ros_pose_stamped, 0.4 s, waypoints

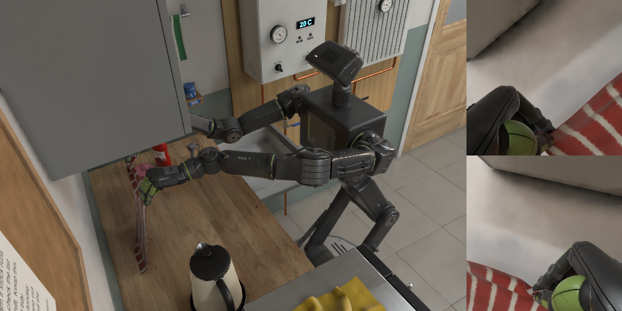R 768 -152 1266, 56 52 -65, 72 7 69, 0, tips 12 43 124, 20 50 126, 2 49 126, -12 47 122, -28 49 109. L 768 44 1260, 68 -7 -73, -73 8 -68, 0, tips 14 -43 124, 22 -50 126, 3 -46 124, -13 -47 122, -28 -49 110. Base. Camera 802 875 2002, -29 -73 -62, -90 43 -9
right_pose: {position: {x: 0.7678, y: -0.1524, z: 1.2658}, orientation: {x: 0.541, y: 0.729, z: 0.412, w: 0.079}}
right_gripper: {position: 0.0000}
right_thumb: {thumb_x: 0.0125, thumb_y: 0.0430, thumb_z: 0.1240}
right_index: {index_x: 0.0203, index_y: 0.0501, index_z: 0.1255}
right_middle: {middle_x: 0.0025, middle_y: 0.0491, middle_z: 0.1264}
right_ring: {ring_x: -0.0123, ring_y: 0.0468, ring_z: 0.1219}
right_little: {little_x: -0.0278, little_y: 0.0492, little_z: 0.1092}
left_pose: {position: {x: 0.7679, y: 0.0437, z: 1.2598}, orientation: {x: -0.623, y: 0.691, z: -0.271, w: 0.247}}
left_gripper: {position: 0.0000}
left_thumb: {thumb_x: 0.0143, thumb_y: -0.0434, thumb_z: 0.1236}
left_index: {index_x: 0.0223, index_y: -0.0503, index_z: 0.1257}
left_middle: {middle_x: 0.0027, middle_y: -0.0457, middle_z: 0.1243}
left_ring: {ring_x: -0.0126, ring_y: -0.0469, ring_z: 0.1216}
left_little: {little_x: -0.0279, little_y: -0.0488, little_z: 0.1096}
base: {forward: 0.0000, left: 0.0000, turn_left: 0.000}

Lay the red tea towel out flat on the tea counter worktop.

right_pose: {position: {x: 0.7200, y: -0.1531, z: 1.2191}, orientation: {x: 0.548, y: 0.742, z: 0.382, w: 0.059}}
right_gripper: {position: 0.0004}
right_thumb: {thumb_x: 0.0202, thumb_y: 0.0811, thumb_z: 0.1023}
right_index: {index_x: 0.0186, index_y: 0.0265, index_z: 0.1140}
right_middle: {middle_x: 0.0056, middle_y: 0.0359, middle_z: 0.1190}
right_little: {little_x: -0.0279, little_y: 0.0499, little_z: 0.1092}
left_pose: {position: {x: 0.7206, y: 0.0435, z: 1.2131}, orientation: {x: -0.622, y: 0.709, z: -0.247, w: 0.222}}
left_thumb: {thumb_x: 0.0201, thumb_y: -0.0760, thumb_z: 0.1055}
left_index: {index_x: 0.0182, index_y: -0.0287, index_z: 0.1150}
left_middle: {middle_x: 0.0052, middle_y: -0.0369, middle_z: 0.1191}
left_little: {little_x: -0.0278, little_y: -0.0494, little_z: 0.1096}
base: {forward: 0.0000, left: 0.0003, turn_left: 0.001}
